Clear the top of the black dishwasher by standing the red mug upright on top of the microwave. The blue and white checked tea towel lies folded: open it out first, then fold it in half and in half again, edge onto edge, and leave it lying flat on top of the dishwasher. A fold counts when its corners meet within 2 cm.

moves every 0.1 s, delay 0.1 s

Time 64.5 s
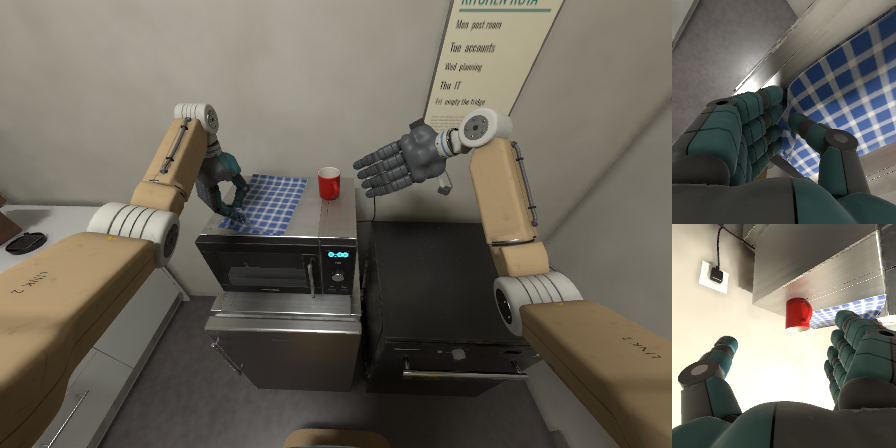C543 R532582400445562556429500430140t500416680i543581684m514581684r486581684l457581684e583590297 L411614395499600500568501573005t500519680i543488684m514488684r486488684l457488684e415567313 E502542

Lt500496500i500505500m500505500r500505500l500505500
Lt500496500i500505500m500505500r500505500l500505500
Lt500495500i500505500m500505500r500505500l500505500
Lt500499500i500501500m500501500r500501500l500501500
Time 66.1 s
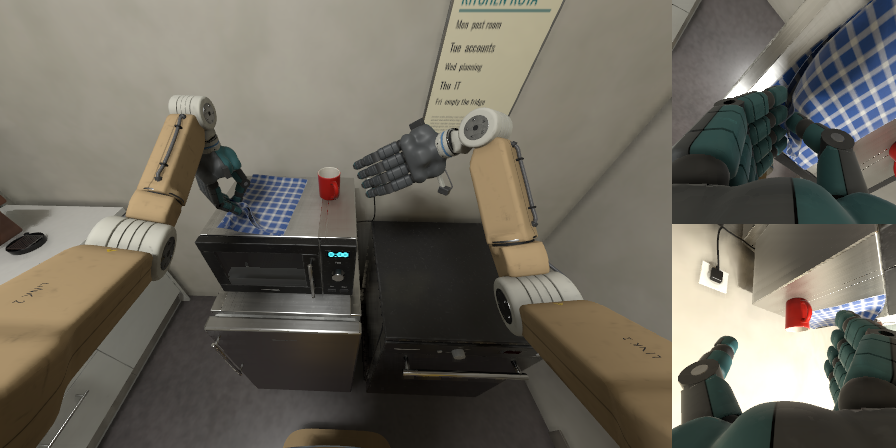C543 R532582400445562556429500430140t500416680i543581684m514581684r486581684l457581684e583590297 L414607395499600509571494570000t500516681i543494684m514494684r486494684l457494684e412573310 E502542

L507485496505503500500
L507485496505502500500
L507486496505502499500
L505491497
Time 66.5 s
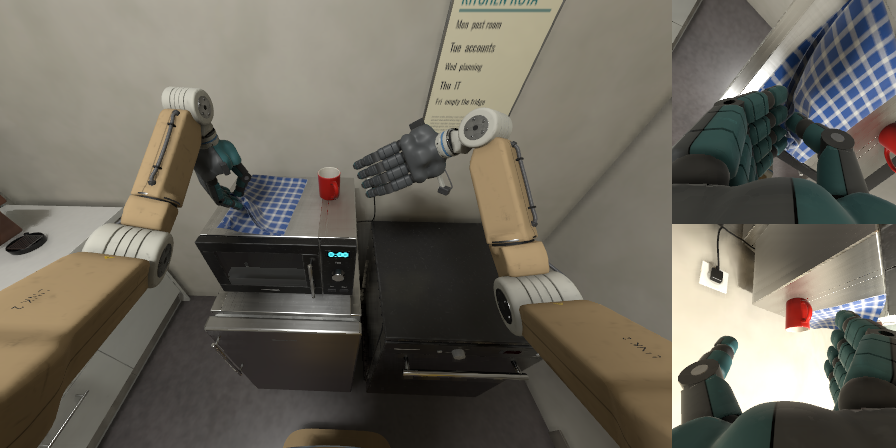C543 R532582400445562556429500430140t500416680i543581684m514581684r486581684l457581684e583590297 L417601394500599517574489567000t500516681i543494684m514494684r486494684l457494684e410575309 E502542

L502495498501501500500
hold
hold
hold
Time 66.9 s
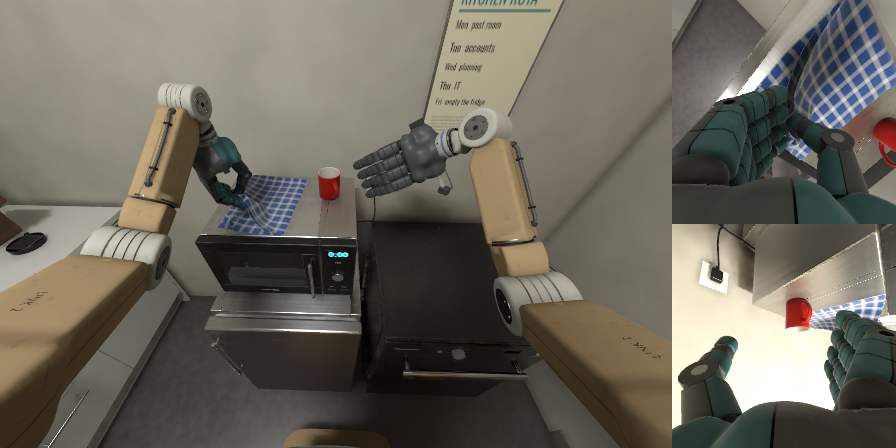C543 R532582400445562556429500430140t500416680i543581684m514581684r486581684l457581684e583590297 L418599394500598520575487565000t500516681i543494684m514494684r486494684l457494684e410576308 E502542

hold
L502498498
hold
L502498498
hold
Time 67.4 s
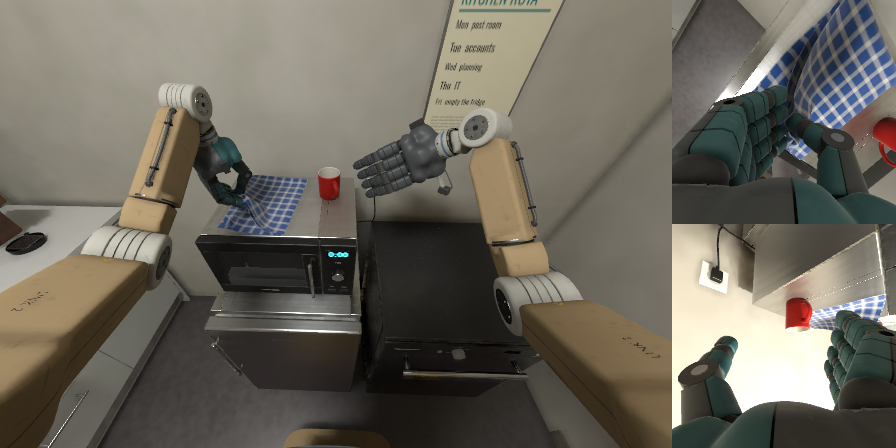C543 R532582400445562556429500430140t500416680i543581684m514581684r486581684l457581684e583590297 L418599394500598520575487565000t500516681i543494684m514494684r486494684l457494684e410576308 E502542

hold
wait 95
R508500496496505504500t500506500i500495500m500495500r500495500l500495500 L503488496505504505500
R515502493492510508500t500511500i500490500m500490500r500490500l500490500 L506478494510509510500
R519502490490511510500t500512500i500489500m500489500r500489500l500489500 L508473493512511512500
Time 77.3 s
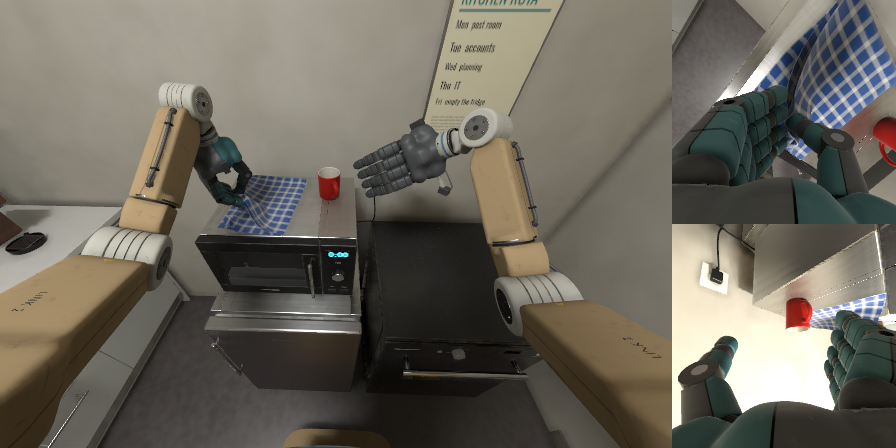C543 R533582400445562556427497432138t500417680i543580684m514580684r486580684l457580684e584590297 L419598394498597522577487563000t500516681i543494684m514494684r486494684l457494684e411577307 E502542

R519502490490511511500t500512500i500489500m500489500r500489500l500489500 L507474493512511512500
R518503492490511511500t500512500i500489500m500489500r500489500l500489500 L506474494512511512500
R517503493490511510500t500512500i500489500m500489500r500489500l500489500 L505475494511511512500
R516502493490511509500t500512500i500489500m500489500r500489500l500489500 L505471493511512510500
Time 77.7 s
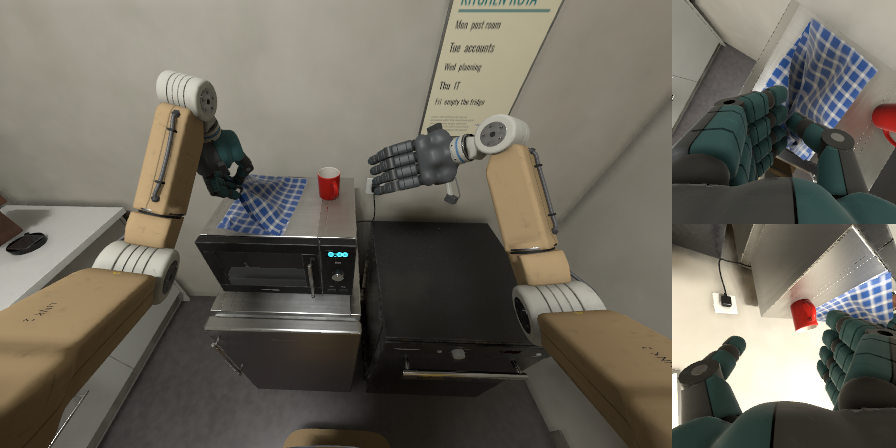C543 R541584397445562556419475447111t500430680i543567684m514567684r486567684l457567684e590591293 L421587392486590541588492547000t500516681i543494684m514494684r486494684l457494684e412582305 E502542

R516503492490511510500t500512500i500489500m500489500r500489500l500489500 L505468490511513508500
R517503491491511510500t500502500i500499500m500499500r500499500l500499500 L504465487511514506500
R516502491491511510500t500510500i500497500m500497500r500497500l500497500 L504463486510515504500
R516502491491511510500t500504500i500496500m500496500r500496500l500496500 L503462487510517502500
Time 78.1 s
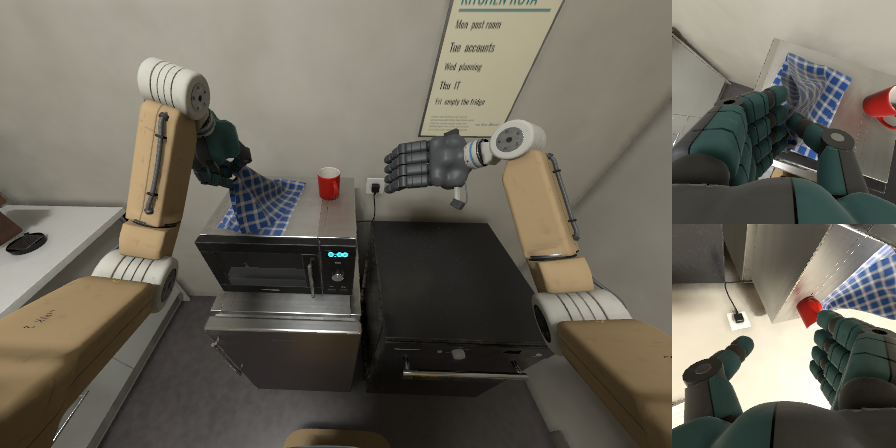C543 R548586394445562556417456466089t500441680i543555684m514555684r486555684l457555684e597592289 L423574389485580558596498528000t500516681i543495684m514495684r486494684l457495684e410585303 E502542

R516502492490511510500t500505500i500498500m500498500r500498500l500498500 L503461487509518501500
R516503492490511510500t500514498i500493499m500493499r500493499l500493499 L503461486509518500500
R516502492490511510500t500501500i500500499m500500499r500500499l500500499 L504460486509518499500
R516503492491511509500t500508500i500496500m500496500r500496500l500496500 L506460485509518498500
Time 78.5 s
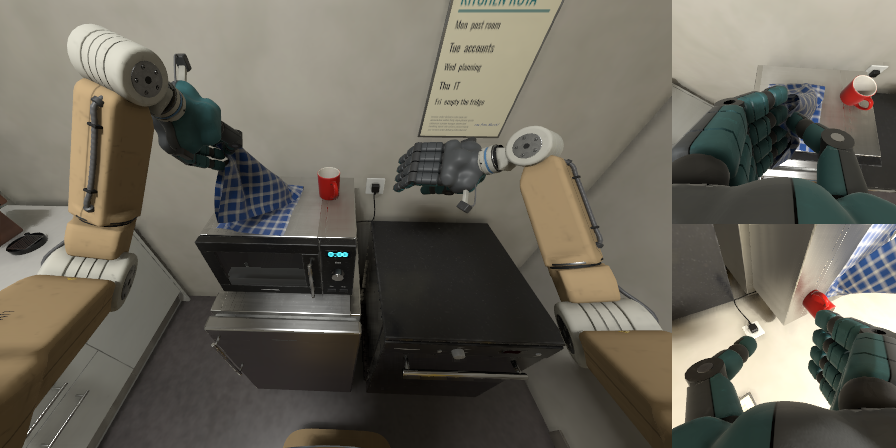C543 R555587392445562556421440488080t500447680i543553684m514553684r486553684l457553684e604591285 L425558384499570571600499503000t500516681i543495684m514495684r486495684l457495684e395578300 E502542

R517503491491511509500t500496500i500501500m500501500r500501500l500501500 L507458484509518498500
R517503491490511510500t500496500 L507458483508518497500
R518503491490511510500i500501500m500501500r500501500l500501500 L509457482508519496500
R518504491490511510500 L510457482508519495500
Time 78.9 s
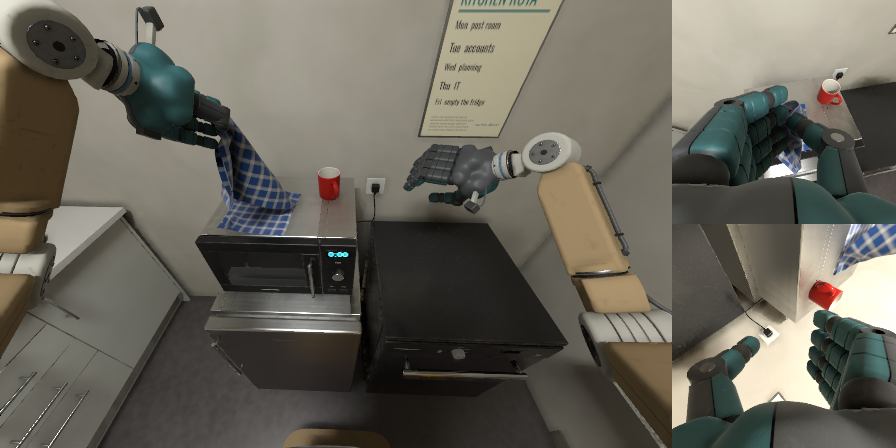C543 R562589389445562556430429510076t500449680i543551683m514551683r486551683l457551683e610590280 L429541378519560578597499477000t500516681i543495684m514495684r486495684l457495684e376564292 E502542

R518505491490511510500 L510457482508519494500
R519507490490511510500 L511456482507519494500
R519507490490510510500 L512456482507518494500
R520509489490510511500 L513456482508519494500
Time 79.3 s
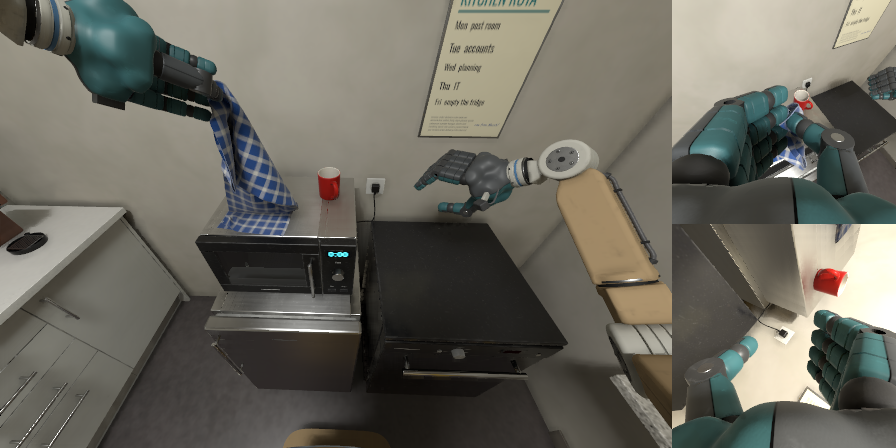C542 R570592386445562555445423532079t500446680i543551683m514551683r486551683l457551683e616589275 L434523372543550575587498452000t500516681i543495684m514495684r486495684l457495684e364548280 E502542

R520509489490510511500 L514458481508519494500
R521510488490510510500 L518459479507519493500
R521510487489510510500 L522460478506519493500
R521512486489510510500 L526464476505519494500
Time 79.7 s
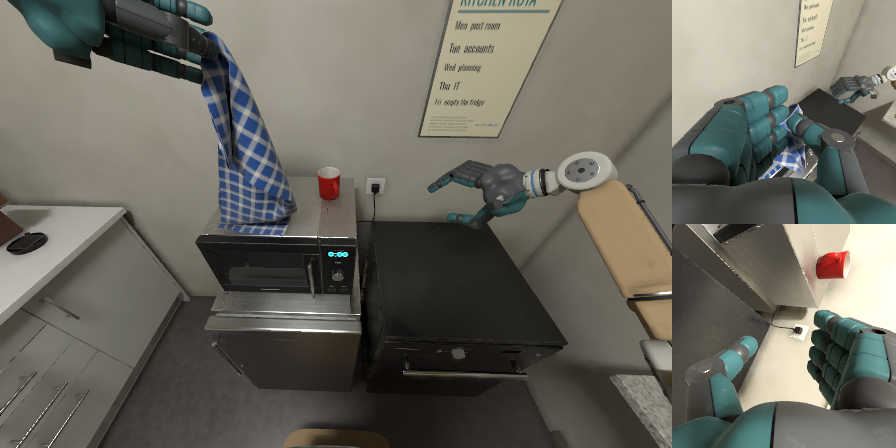C542 R578596382443562554464422551079t500446680i543551683m514551683r486551683l457551683e622587269 L441506364566538565571498429000t500516681i543495684m514495684r486495684l457495684e360539276 E502542

R521513486489509511500 L531467474505519494500
R522514486489509511500 L537471472504518494500
R522514486489509511500 L541474471503518495500
R522514485489509511500 L543478470503517495500
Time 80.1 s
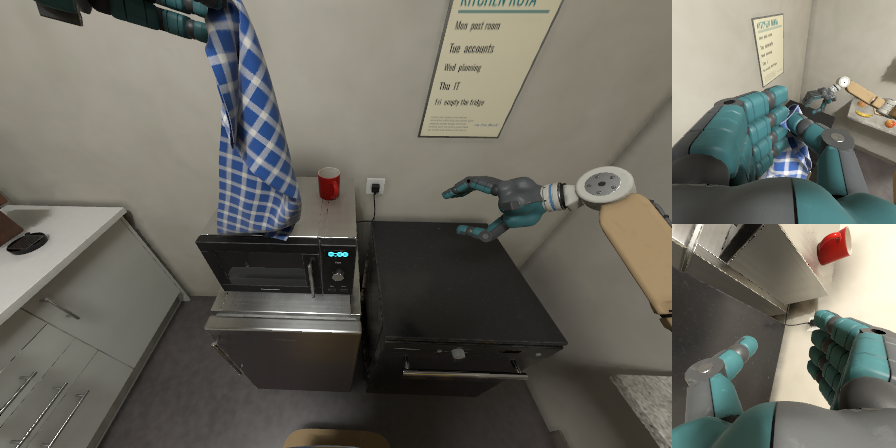C542 R587603376441562552485428568079t500446680i543551683m514551683r486551683l457551683e627586262 L455492354584528547549499413000t500516681i543495684m514495684r486495684l457495684e366538285 E502542

R522515485489509510500 L544480471502517495500
R521514485490509510500 L545484474501515495500
R521513486490509511500 L546486478501514496500
R520514486489509511500 L547490482501512496500
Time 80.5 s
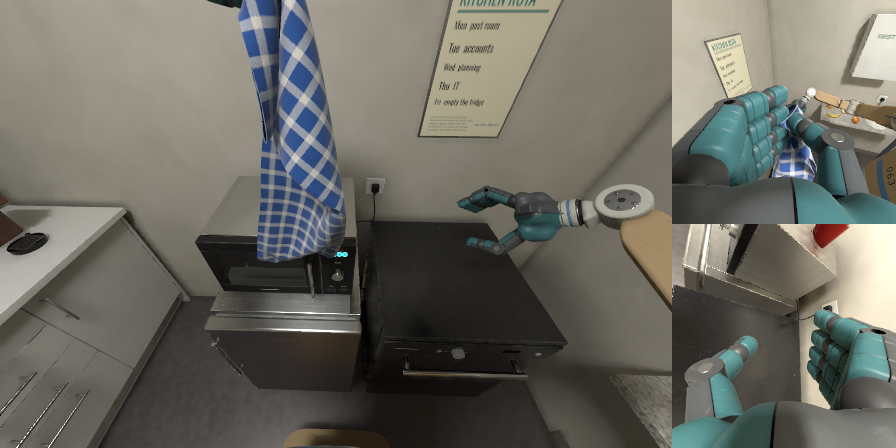C542 R596609371438560550505440580079t500446680i543551683m514551683r486551683l457551683e630584255 L474484342594522526527499404000t500516681i543495684m514495684r486495684l457495684e378540300 E502542

R519515486488509510500 L548493488501510497500
R517515485488509510500 L548497493501508498500
R514515485488508510500 L547500498501506498500
R512517484488507511500 L546504503
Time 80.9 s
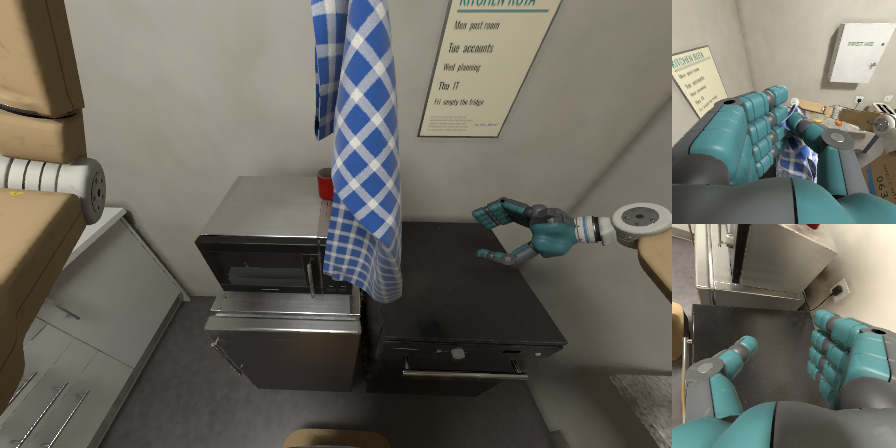C542 R605616365435559548525457587079t500446680i543551683m514551683r486551683l457551683e632583251 L496481337598518511511499401000t500516681i543495684m514495684r486495684l457495684e400544315 E502542

R510517485488506511500 L544506506501502499500
R509517485487506510500 L543507508
R508517485486506510500 L543507509500501499500
R508517485487506510500 L543508510
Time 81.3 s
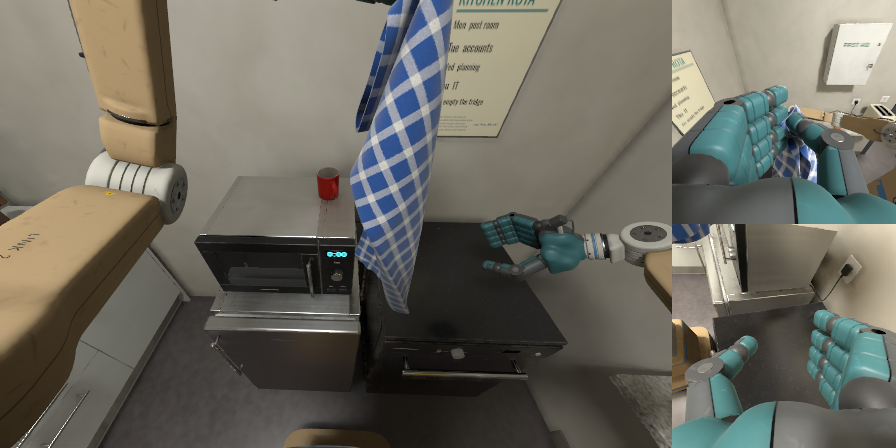C542 R610625359430557544540479589079t500446680i543551683m514551683r486551683l457551683e631585250 L516484340598517506506500400000t500516681i543495684m514495684r486495684l457495684e425549322 E502542

R507516486488505510500 L542508510500500500500
R503509491492503506500 L535507508
L528506507
R498497498 L521506507
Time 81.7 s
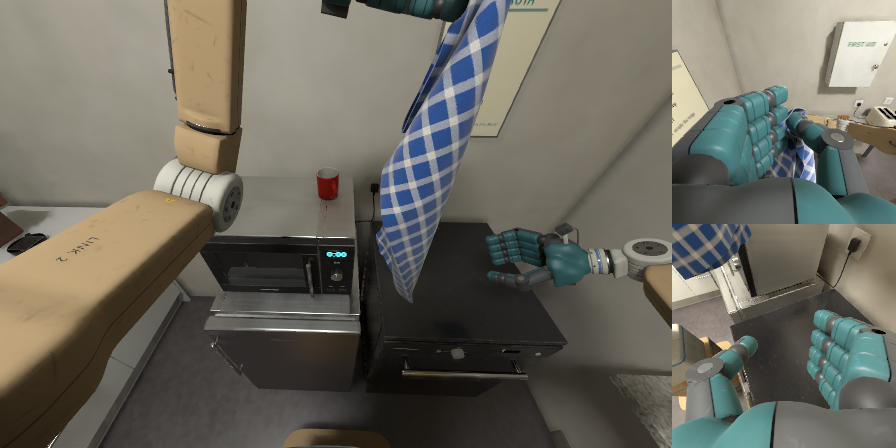C542 R613632354426554540548500588079t500446680i543551683m514551683r486551683l457551683e628587251 L535488344598517504504500400000t500516681i543495684m514495684r486495684l457495684e444552322 E502542

L515505506
L507503504
L501500501
hold
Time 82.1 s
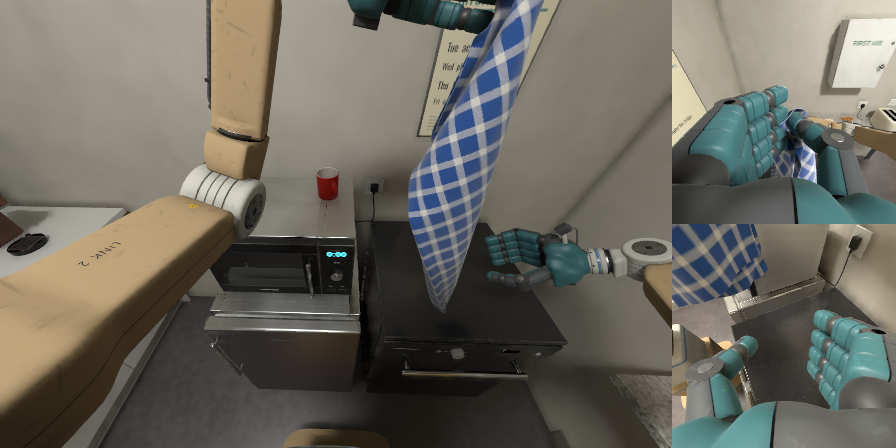C542 R613632354426554540548500588079t500446680i543551683m514551683r486551683l457551683e629587251 L543491346598517504504500400000t500516681i543495684m514495684r486495684l457495684e452554320 E502542

hold
hold
hold
R499498498 L497499499
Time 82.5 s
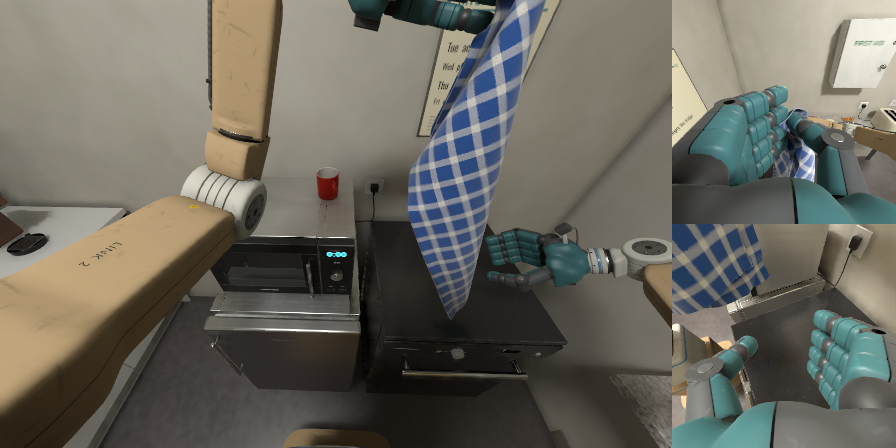C542 R613632354426554540547500588079t500446680i543551683m514551683r486551683l457551683e629587251 L543491347598517505505500400000t500516681i543495684m514495684r486495684l457495684e452554320 E502542

R499499498 L496499499
L496498499
R499498498
hold
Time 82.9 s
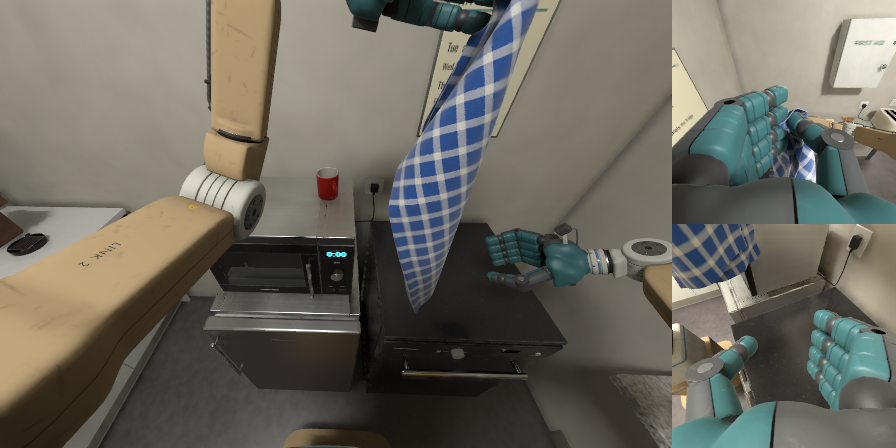C542 R613632354426554540547500588079t500446680i543551683m514551683r486551683l457551683e629587251 L543491347598517505505500400000t500516681i543495684m514495684r486495684l457495684e452554320 E502542

hold
hold
hold
hold
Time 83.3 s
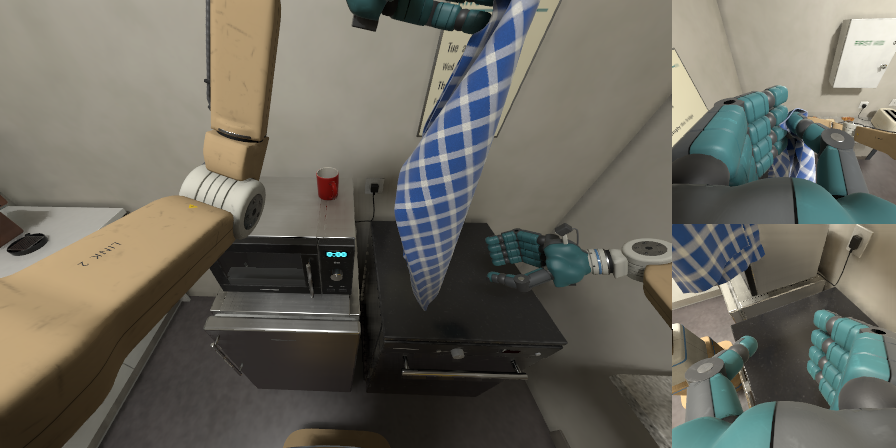C542 R613632354426554540547500588079t500446680i543551683m514551683r486551683l457551683e629587251 L543491347598517505505500400000t500516681i543495684m514495684r486495684l457495684e452554320 E502542

hold
hold
hold
hold
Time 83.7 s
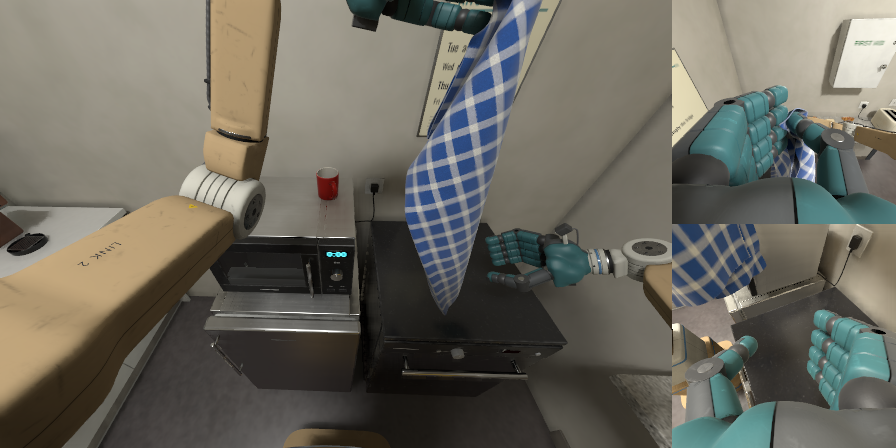C542 R613632354426554540547500588079t500446680i543551683m514551683r486551683l457551683e629587251 L543491347598517505505500400000t500516681i543495684m514495684r486495684l457495684e452554320 E502542

hold
hold
hold
hold
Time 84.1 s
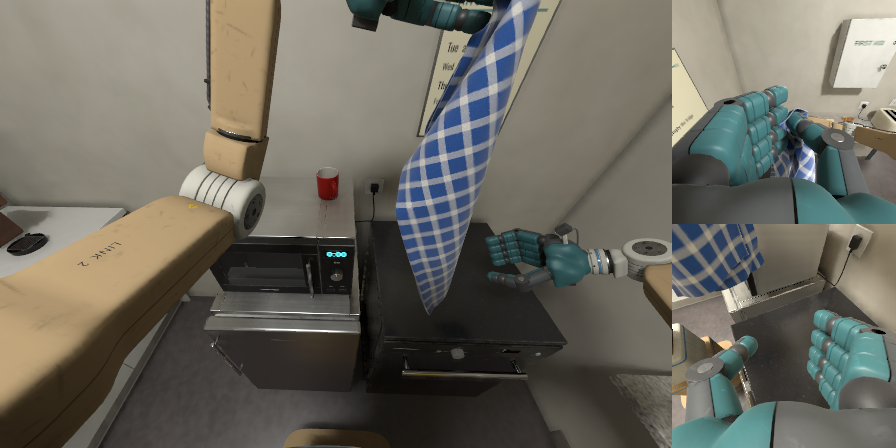C542 R613632354426554540547500588079t500446680i543551683m514551683r486551683l457551683e629587251 L543491347598517505505500400000t500516681i543495684m514495684r486495684l457495684e452554320 E502542

hold
hold
hold
hold
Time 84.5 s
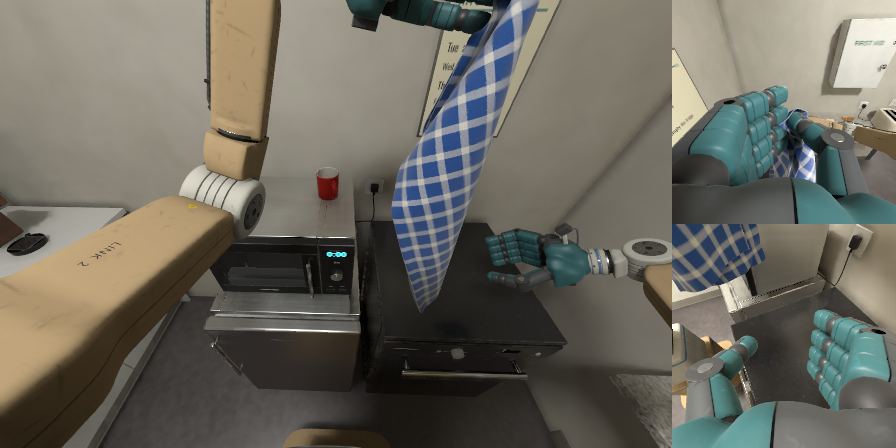C542 R613632354426554540547500588079t500446680i543551683m514551683r486551683l457551683e629587251 L543491347598517505505500400000t500516681i543495684m514495684r486495684l457495684e452554320 E502542

hold
hold
hold
hold
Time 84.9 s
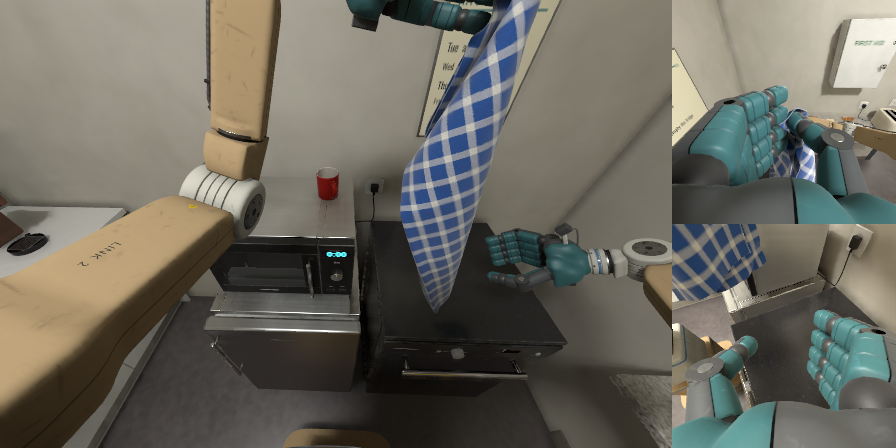C542 R613632354426554540547500588079t500446680i543551683m514551683r486551683l457551683e629587251 L543491347598517505505500400000t500516681i543495684m514495684r486495684l457495684e452554320 E502542

hold
hold
hold
hold
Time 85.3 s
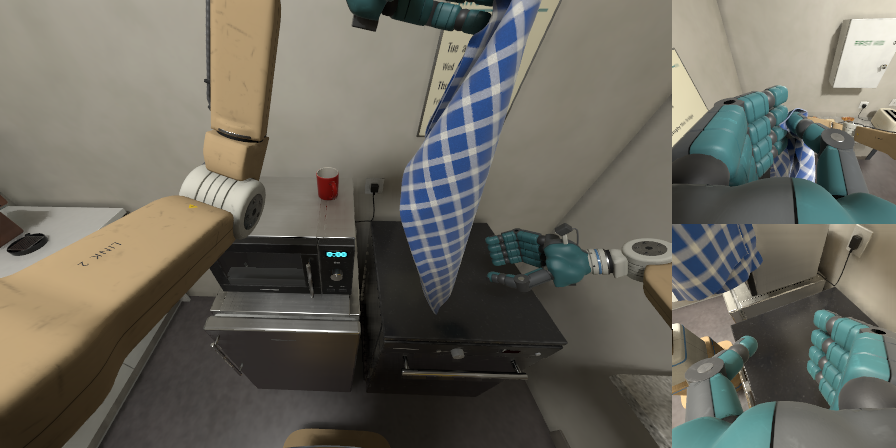C542 R613632354426554540547500588079t500446680i543551683m514551683r486551683l457551683e629587251 L543491347598517505505500400000t500516681i543495684m514495684r486495684l457495684e452554320 E502542

hold
hold
hold
hold
